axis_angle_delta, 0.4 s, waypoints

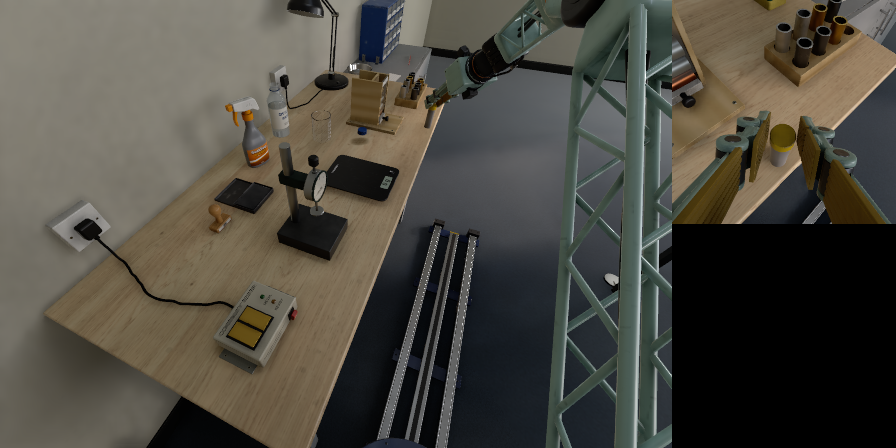R 1164 319 106, 53 44 -72, 64 -77 0, 34. Base. Camera 52 241 607, 61 26 -75, 40 -92 0

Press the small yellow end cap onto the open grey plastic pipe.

position: 0.0 0.0 0.1; rotation: 0.35 -0.93 -0.08 0.1; gripper: 4.6
base: 0.0 0.0 0.0
